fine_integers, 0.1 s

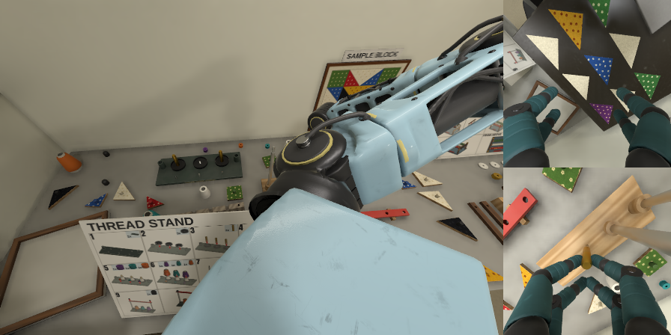R 97 -521 91, 0 0 -100, 99 -13 0, 7, tips 18 -12 130, 19 11 131, -19 4 130, -19 -6 130. L 434 315 313, 0 0 -100, 13 99 0, 80, tips 18 48 131, 19 -48 131, -19 -49 131, -19 48 131. Base. Head -64 52. Camera 85 -68 634, 27 -55 -79, -90 -44 0
9707,-52110,9113,23659,20660,10,731,1842,-1221,13014,1857,1130,13063,-1857,445,13008,-1857,-562,13005,43383,31528,31309,1990,31336,-24,8043,1815,4818,13077,1857,-4845,13094,-1857,-4852,13099,-1857,4839,13118,0,0,0,-11108,9102

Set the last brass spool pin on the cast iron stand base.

9605,-52678,9577,23668,20659,16,0,1845,552,12178,1857,-1524,11574,-1857,-2055,11370,-1857,1878,11446,43381,31530,31309,1991,31340,-16,8096,1816,4840,13075,1857,-4843,13088,-1857,-4849,13092,-1857,4836,13109,-8,1,4,-11105,9103
